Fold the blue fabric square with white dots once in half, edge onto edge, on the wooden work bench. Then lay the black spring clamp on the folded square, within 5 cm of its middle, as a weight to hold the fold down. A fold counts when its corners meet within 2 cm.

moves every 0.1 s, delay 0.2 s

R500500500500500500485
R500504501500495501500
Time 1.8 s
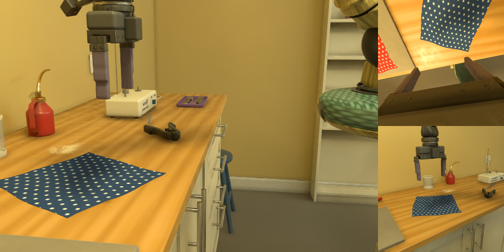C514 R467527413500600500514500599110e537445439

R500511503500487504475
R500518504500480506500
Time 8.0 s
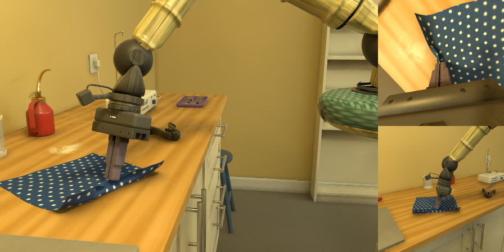C514 R458570425482595475419500559002e521463467

R475502519
R473502522500500501500
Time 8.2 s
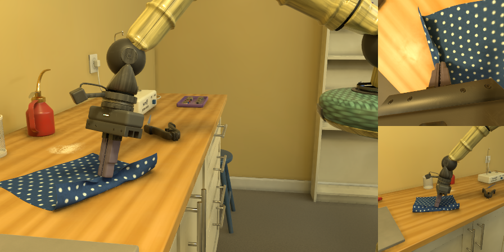C514 R454570428482595475419500559002e519466469

R472501522
R472501522501501501500
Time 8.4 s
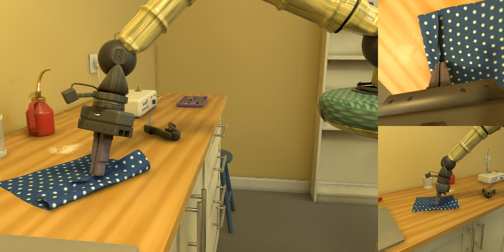C514 R448570432482595475419500559002e517470472

R471501522
R471501522501501502500
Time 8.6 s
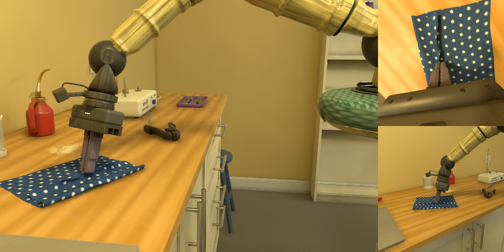C514 R442571437481595475419499559002e515475473

R472501522
R473501521
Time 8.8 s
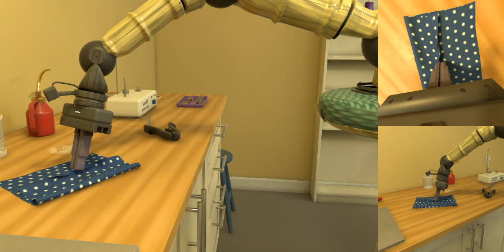C514 R435571442481595476420499559002e514481474

R475501519501500501500
R481502515
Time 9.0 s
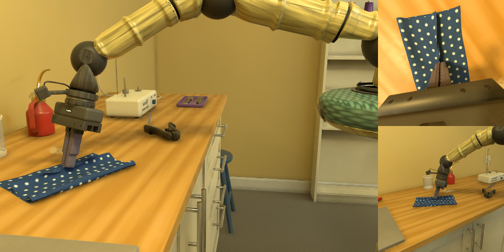C514 R429571447480595477420498560002e512489474

R486502510
R491502506500500501500
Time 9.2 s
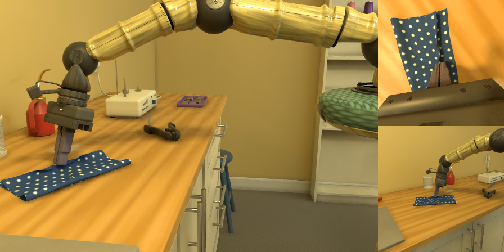C514 R424572451479595477420497560002e510496473

R495501503
hold
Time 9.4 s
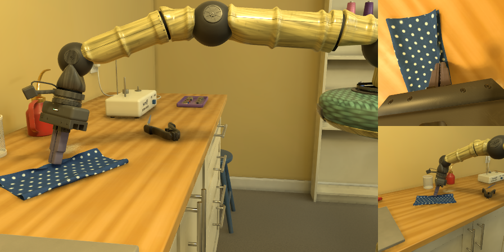C514 R421572453479595477420497560002e510501472

R500500500
hold
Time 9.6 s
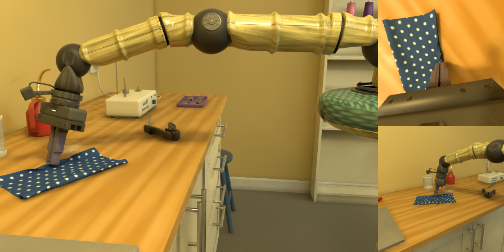C514 R420572453479595477420496560002e510502471

hold
hold
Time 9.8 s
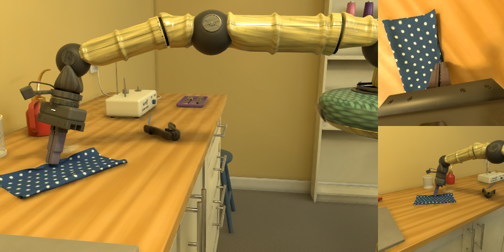C514 R420572453479595477420496560002e510502471

R500499500500501500513
hold
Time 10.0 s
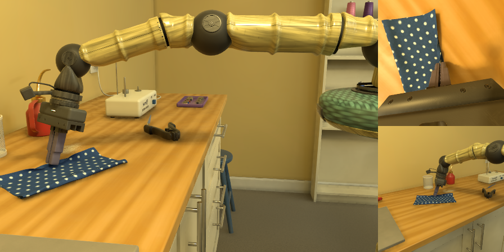C514 R420572453479595477420496560002e510502471

hold
hold
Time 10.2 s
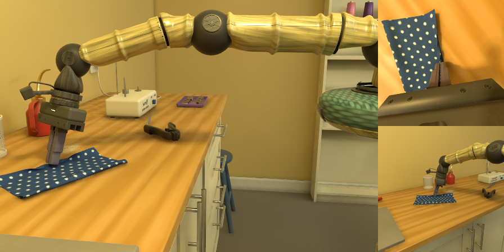C514 R420572453479595477420496560015e510502471

R501498501501499500506
R502491502
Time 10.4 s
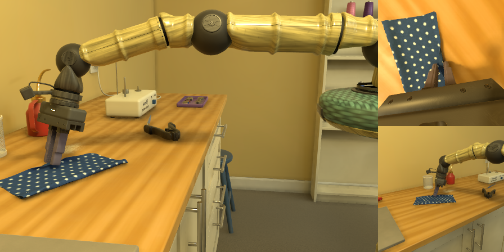C514 R420572453479595477420496560015e510502471

R504482505500498500508
R511477514500494500500
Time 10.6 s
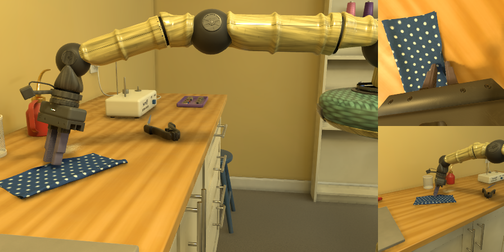C514 R420571453479595478420496560021e510500472

R520477523500490499508
R527480530500487499500
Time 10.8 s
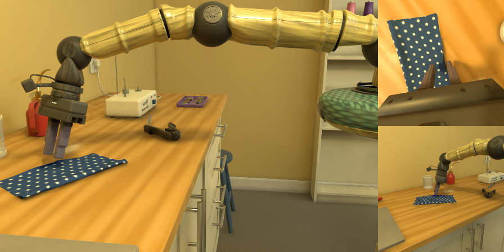C514 R422566456480595477417496556029e511494476

R531485535501484499507
R533491537501483498500
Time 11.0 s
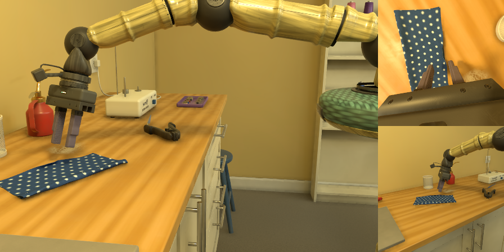C514 R428562463482595476412496548037e514485483

R533495538501483498506
R533498538501483499500
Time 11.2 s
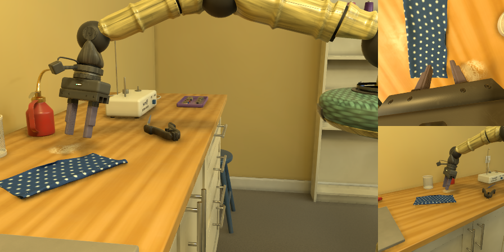C514 R435559471487596475407497536044e517479491

R534500539502483499507
R534501539502482498500
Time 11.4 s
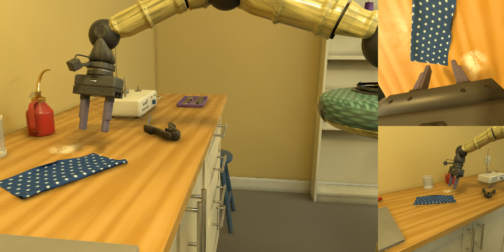C514 R442559480491596474403497523050e521475499

R534501539501482498507
R534502538501483499500
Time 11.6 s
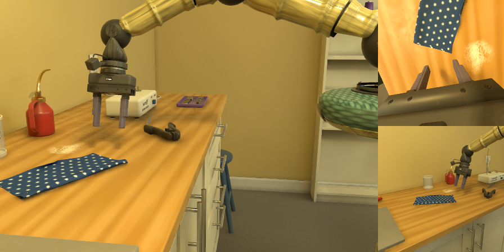C514 R450559489495597475401498510057e525472505

R534501539502483499507
R534500539502483499500
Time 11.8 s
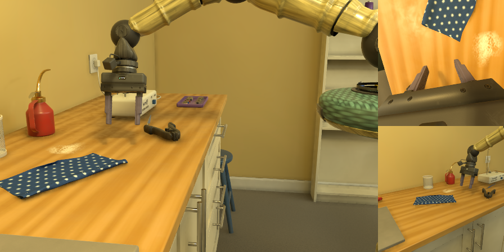C514 R457560497499597475400498496064e529471512

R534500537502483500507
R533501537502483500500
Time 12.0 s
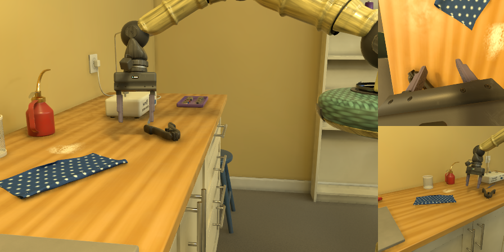C514 R465560506503597477401499483071e533469517

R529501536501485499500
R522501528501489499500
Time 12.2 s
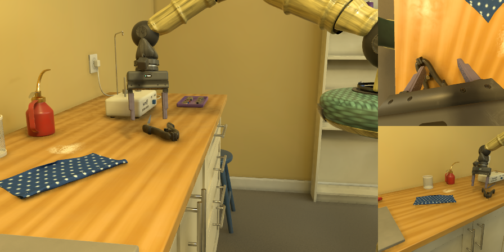C514 R472560514505598479405499470078e538467521

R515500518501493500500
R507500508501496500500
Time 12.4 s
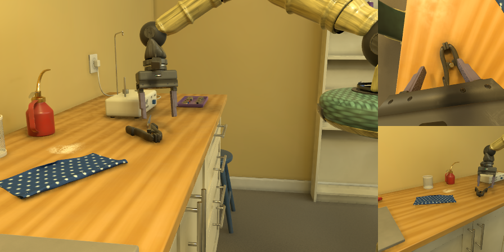C514 R477561521508598480408500462078e541467525

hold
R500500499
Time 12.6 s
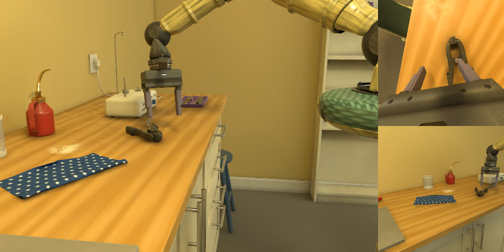C514 R479561523508598481409500458078e543466526

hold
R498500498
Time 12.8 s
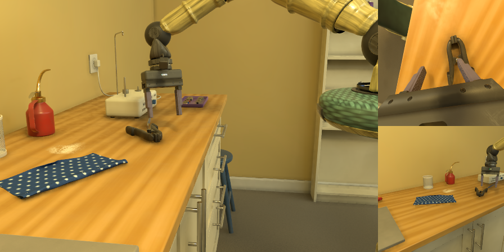C514 R479561523509598481409500458078e542466526

R485503494500499500500
R472507490500498500500
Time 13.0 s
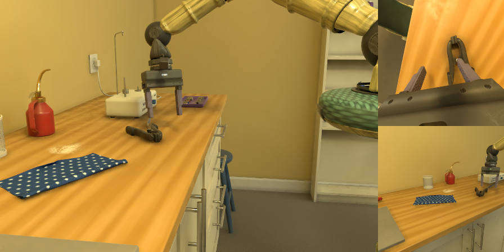C514 R479561523509598481409500458078e542466526

R473513489500498500500
R482519490
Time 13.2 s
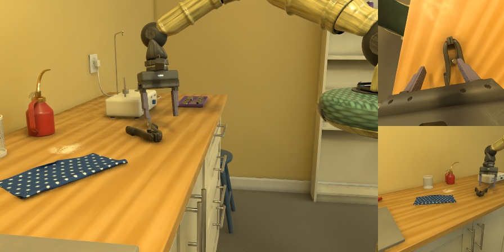C514 R472562521509598481410500457078e537471523

R492521494
R499520496
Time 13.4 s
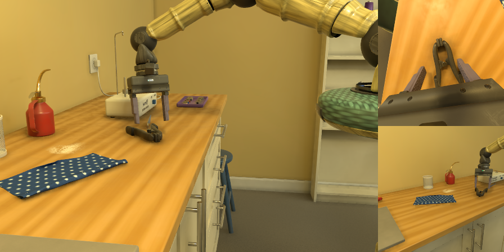C514 R468566519509598481410500456078e534476522

R501517497
R501512497
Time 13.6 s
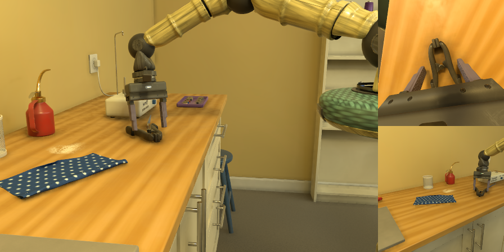C514 R468571518509598481410500456078e532479522

R500505498
hold
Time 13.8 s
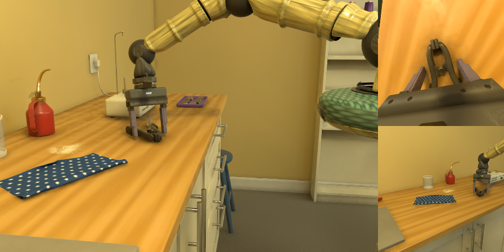C514 R468574517509598481410500456078e532480522

hold
R501500501500500500460
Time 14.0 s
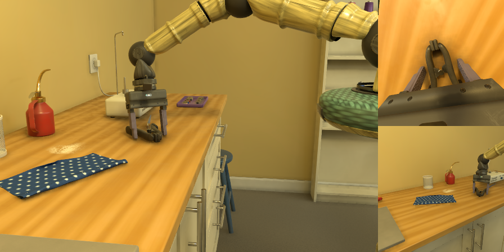C514 R468574517509598481410500456078e532480521

R501499501500500500460
R501499500500500500460
